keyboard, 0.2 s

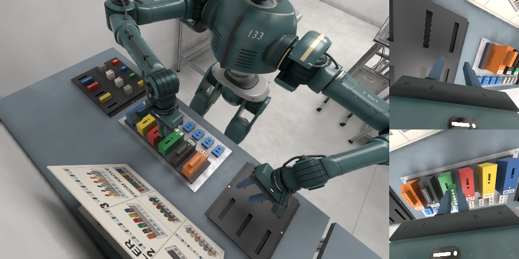R -35 559 348, 0 100 0, -75 0 66, 15. L 231 605 170, -42 91 3, -70 -34 63, 46. Base. Camera 668, 10 84 54, 99 -11 0

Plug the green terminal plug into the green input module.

R> d10 f10 s8 x15
